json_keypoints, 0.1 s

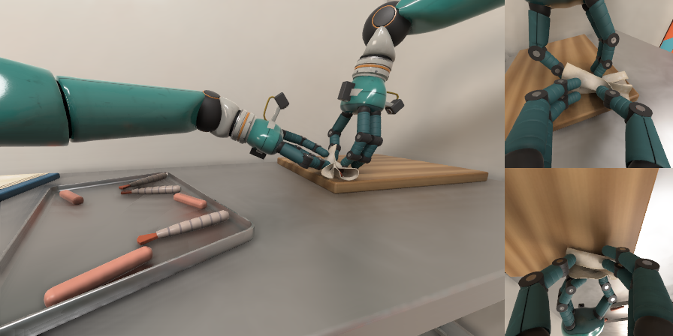R 498 -319 897, 7 22 -97, -99 14 -4, 38, tips 0 -28 146, 12 27 147, -12 27 147. L 503 -271 892, -30 -87 -39, -90 39 -18, 22, tips 0 20 146, 12 -19 146, -12 -20 146. Base. Head -18 12. Camera 183 -29 957, 93 -30 -21, -31 -95 0
{"right": {"points": [489.7, -344.8, 1013.7, 527.1, -322.6, 898.1, 469.6, -314.7, 895.7], "thumb": [0.0, -27.9, 145.6], "index": [11.5, 27.1, 146.5], "middle": [-11.5, 27.4, 146.9]}, "left": {"points": [539.1, -166.3, 939.0, 484.3, -262.6, 888.5, 522.3, -279.1, 896.1], "thumb": [0.0, 19.7, 145.6], "index": [11.5, -19.4, 146.4], "middle": [-11.5, -19.7, 146.3]}, "base": [0.0, 0.0, 0.000], "head": [-0.313, 0.209]}

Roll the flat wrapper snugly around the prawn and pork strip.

{"right": {"points": [489.5, -344.6, 1013.2, 527.8, -322.7, 897.7, 468.8, -314.6, 895.1], "thumb": [0.0, -28.0, 145.7], "index": [11.5, 27.0, 146.6], "middle": [-11.5, 30.7, 147.2]}, "left": {"points": [538.5, -166.9, 940.9, 483.3, -263.1, 890.5, 521.8, -279.0, 896.3], "thumb": [0.0, 19.4, 145.2], "index": [11.5, -18.7, 145.8], "middle": [-11.5, -19.0, 145.7]}, "base": [0.1, -0.1, 0.000]}
